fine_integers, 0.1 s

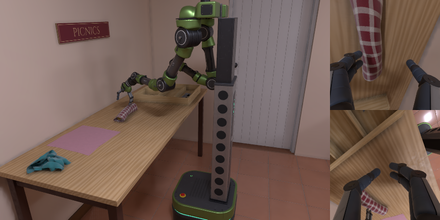R 378 -266 183, 1 0 -100, -88 47 -1, 19, tips 0 -19 146, 12 17 147, -12 18 147. L 700 -43 115, 28 0 -96, 96 3 28, 99, tips 0 58 146, 12 -58 147, -12 -58 147. Base. Camera -307 1659 726, 33 -88 -34, -94 -34 -3
37832,-26650,18310,-16056,26906,-64,1907,0,-1870,14596,1151,1741,14662,-1151,1753,14675,69988,-4348,11539,20421,20962,2915,9851,0,5804,14639,1151,-5750,14718,-1151,-5763,14696,0,0,0

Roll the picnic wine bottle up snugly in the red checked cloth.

37835,-26666,18305,-16056,26906,-69,1942,0,-1862,14599,1152,1742,14656,-1151,1757,14669,69192,-4173,11321,20944,21699,1796,10260,0,6080,14601,1152,-5917,14675,-1152,-5927,14672,-5,-15,0
